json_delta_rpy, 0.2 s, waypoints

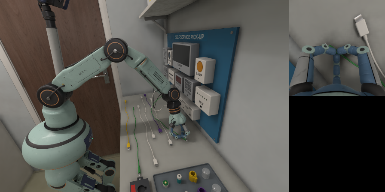R 574 -143 3, 14 -31 -94, -39 86 -34, 6, tips 0 -11 129, 8 4 132, -11 5 132. Base. Camera 319 -678 539, 12 90 -42, 98 -17 -9

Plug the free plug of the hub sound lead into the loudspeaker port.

{"arm": {"position": {"x": 0.1, "y": -0.3, "z": 0.1}, "rotation": {"roll": -1.6, "pitch": -0.7, "yaw": 0.0}, "grip": 0.00, "thumb": {"thumb_x": 0.0, "thumb_y": -0.3, "thumb_z": 1.9}, "index": {"index_x": -3.4, "index_y": -1.3, "index_z": -2.1}, "middle": {"middle_x": 3.6, "middle_y": -1.2, "middle_z": -2.3}}, "base": {"forward": -0.1, "left": 0.0, "turn_left": 0.0}}
